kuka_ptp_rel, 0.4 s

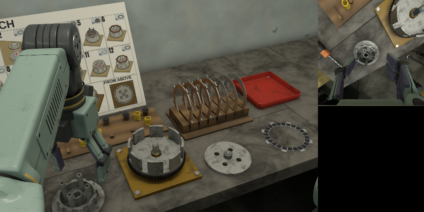R joints -83 104 75 109 72 99 14, 626 199 98, 0 0 -100, -68 -73 0, 80. Torso joints 565. Base. Camera 167 286 538, 71 -41 -57, -51 -86 -3

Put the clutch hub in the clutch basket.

PTP_REL {A1 -0.37, A2 -0.60, A3 1.25, A4 -2.02, A5 1.21, A6 -0.56, A7 -0.13}
GRIP(79.8)
